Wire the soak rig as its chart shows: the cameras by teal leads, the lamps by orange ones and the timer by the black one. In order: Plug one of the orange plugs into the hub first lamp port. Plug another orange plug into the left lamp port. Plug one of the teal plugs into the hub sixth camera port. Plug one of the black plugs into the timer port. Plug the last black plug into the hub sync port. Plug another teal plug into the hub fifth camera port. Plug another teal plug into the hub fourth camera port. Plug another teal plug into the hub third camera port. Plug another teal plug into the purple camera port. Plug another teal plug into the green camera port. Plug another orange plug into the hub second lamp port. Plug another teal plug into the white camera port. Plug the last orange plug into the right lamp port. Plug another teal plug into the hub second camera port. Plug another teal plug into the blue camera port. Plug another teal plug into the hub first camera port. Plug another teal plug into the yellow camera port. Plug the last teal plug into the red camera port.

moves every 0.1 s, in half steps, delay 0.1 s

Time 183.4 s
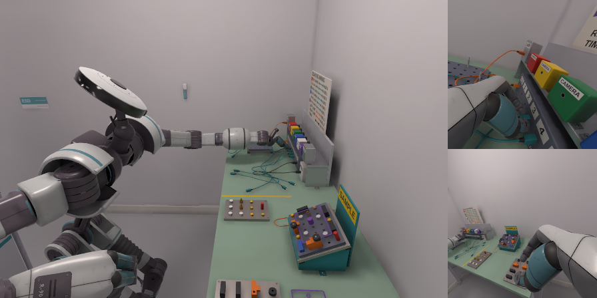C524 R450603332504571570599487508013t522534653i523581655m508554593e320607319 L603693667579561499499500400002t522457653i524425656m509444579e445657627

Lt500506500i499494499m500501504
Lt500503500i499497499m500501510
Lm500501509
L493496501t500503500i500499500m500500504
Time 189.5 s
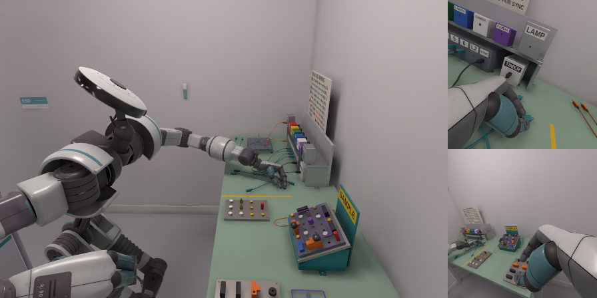C524 R450603332504571570599487508013t522534653i523581655m508554593e320607319 L573702560535562430412496453000t523456653i524428654m509446590e428655634

Lm500500496
L498492504m500500496
L497480508m500500496
L492458515500498500500t501489497i502511496m500500496
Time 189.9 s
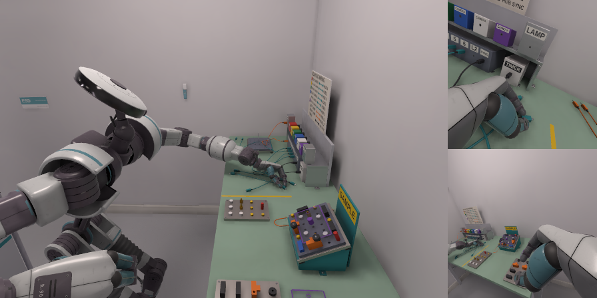C524 R450604332504571570599487508013t522534653i523581655m508554593e320607319 L573701560535562430412496453000t522456653i524428655m509447585e427655635

L487440519501496502500t501494499i501507498m500500496
L483418526501492502500t501495499i501506498m500499497
L478404527501488502500m500499498
L474398528503482503500t501493498m500498498e480400528
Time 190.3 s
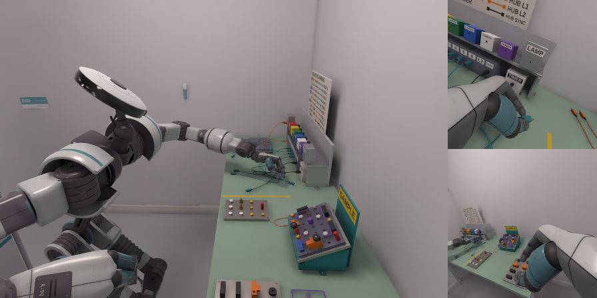C524 R450603332504571570599487508013t522534653i523581655m508554593e320607319 L571688565537562431414495449000t521457653i524428655m509446581e425645639

L474400525504474505500t502492498i501508498e486396523
L479412521504466505500t502490497i501509497e492418515
L483430517501462504500t502489497i502510497
L487448519501462504500t502488496i502512496
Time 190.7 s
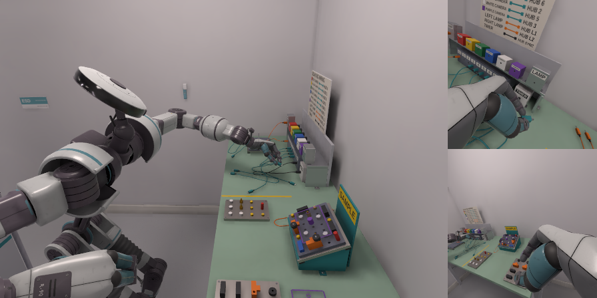C524 R449603332504571570599487508013t522534653i523581655m508554593e320607319 L566669570549565441426495433000t522456653i524428655m509444579e422626643

L490458522503462503500t502487496i502513496
L495466528503460503500
L498470534503460500500
L503476543503460500500
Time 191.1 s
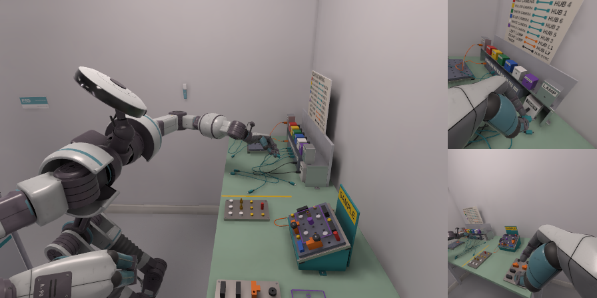C524 R450603332504571570599487508013t522534653i523581655m508554593e320607319 L565661575560566455444494417000t522456653i524428655m509444579e423630642

L508480552503460497500
L520484562505460496500
L532492570505460496500e538558474
L554504570503462495500e556568461
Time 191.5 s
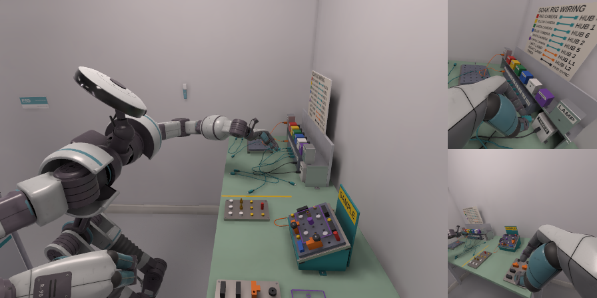C524 R450603332504571570599487508013t522534653i523581655m508554593e320607319 L568656588572565476471497404000t522456653i524428655m509444579e427640639

L571518560503466495500
L575528540505474496500
L568528520505482496500
L552522505503490497500
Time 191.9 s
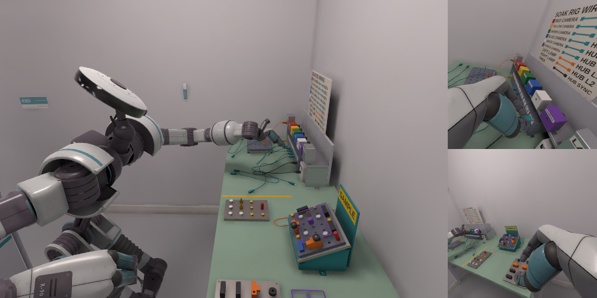C524 R450603332504571570599487508013t522534653i523581655m508554593e320607319 L581659600577563493491499400000t522456653i524428655m509444579e439654631

L534516499502494499500
L517508498
Lt503491498i502509497m500500499
L503502500t503495499i501505498
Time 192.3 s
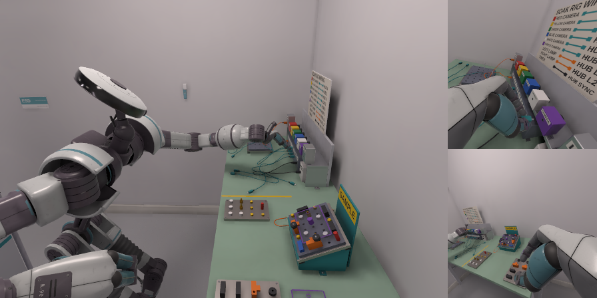C524 R450604332504571570599487508013t522534653i523581655m508554593e320607319 L587661600578563496495500400000t522456653i524428655m509444579e446660625

hold
Lm500500501
Lt501494498
hold
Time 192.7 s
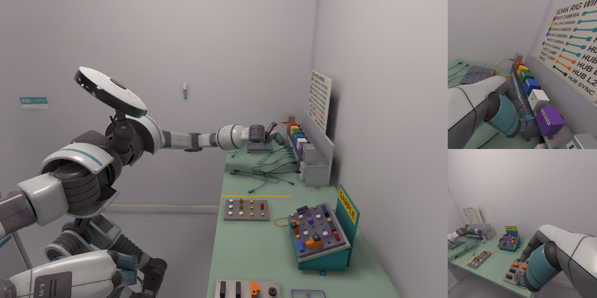C524 R450603332504571570599487508013t522534653i523581655m508554593e320607319 L587662600578563496495500400000t524457653i524427655m509444579e446661625

L507500496501498502500
L516500494501496504500e524504484
L525502492500496506500e532506479
L527502492e531506478
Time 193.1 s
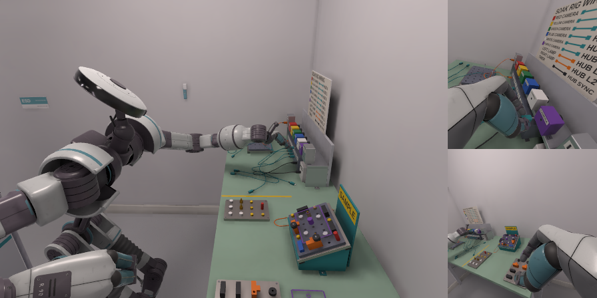C524 R449603332504571570599487508013t522534653i523581655m508554593e320607319 L589662599577564498497500400000t524456653i524427655m509444579e448661623

L523502493500498503500
L519498494501498502500
hold
hold
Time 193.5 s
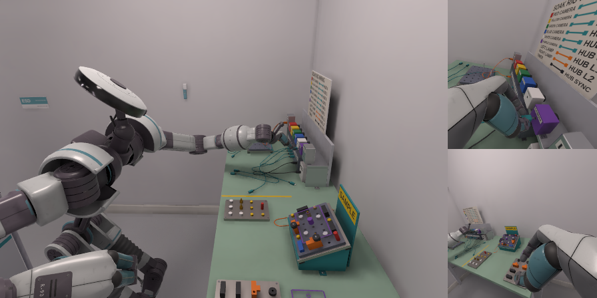C524 R450603332504571570599487508013t522534653i523581655m508554593e320607319 L593662598575566499498500400000t524456653i524427655m509444579e454662619

hold
L503502500
L504504502
L507506502
L507506505
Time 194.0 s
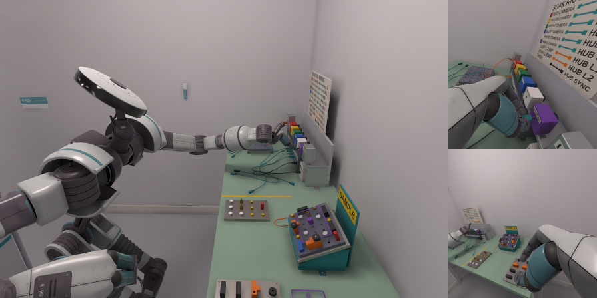C524 R450603332504571570599487508013t522534653i523581655m508554593e320607319 L594662598575566499498500400000t524456653i524427655m509444579e454663619

L508506503
L507504502
L506502500
Li501507498
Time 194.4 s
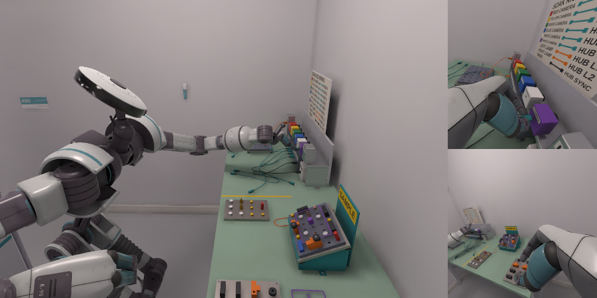C524 R450603332504571570599487508013t522534653i523581655m508554593e320607319 L595663599575566499498500400000t523456653i524427655m509444579e455663618

Lt501493498i501508498
L503502500t501491498i501510497
Lt501490497i501511497
Lt502489497i502512496m500500499
